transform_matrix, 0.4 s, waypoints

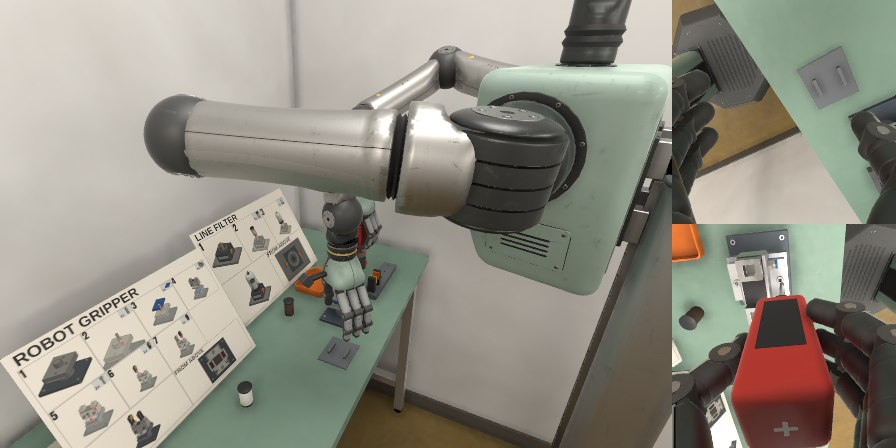R 485 -80 253, -2 0 -100, -97 -25 2, 36, tips 0 -28 144, 23 24 146, 0 26 146, -23 23 146. L 364 126 203, 0 0 -100, 94 -34 0, 99, tips 0 59 145, 23 -58 147, 0 -58 147, -23 -58 147. Base. Camera -39 609 714, 59 -68 -43, -76 -66 0
right matrix: 0.248 -0.969 -0.020 0.485 -0.969 -0.248 0.004 -0.080 -0.009 0.019 -1.000 0.253; gripper: 0.036; thumb: 0.000 -0.028 0.144; index: 0.023 0.024 0.146; middle: 0.000 0.026 0.146; ring: -0.023 0.023 0.146
left matrix: 0.335 0.942 -0.002 0.364 0.942 -0.335 0.004 0.126 0.003 -0.003 -1.000 0.203; gripper: 0.099; thumb: 0.000 0.059 0.145; index: 0.023 -0.058 0.147; middle: 0.000 -0.058 0.147; ring: -0.023 -0.058 0.147
base: 0.000 0.000 0.000

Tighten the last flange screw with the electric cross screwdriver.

right matrix: 0.257 -0.966 -0.017 0.486 -0.966 -0.257 0.006 -0.081 -0.010 0.015 -1.000 0.249; gripper: 0.021; thumb: 0.000 -0.004 0.135; index: 0.023 0.012 0.143; middle: 0.000 0.011 0.142; ring: -0.023 0.012 0.143
left matrix: 0.330 0.944 0.002 0.364 0.944 -0.330 -0.001 0.126 0.000 0.003 -1.000 0.203; gripper: 0.100
base: -0.001 0.000 0.000
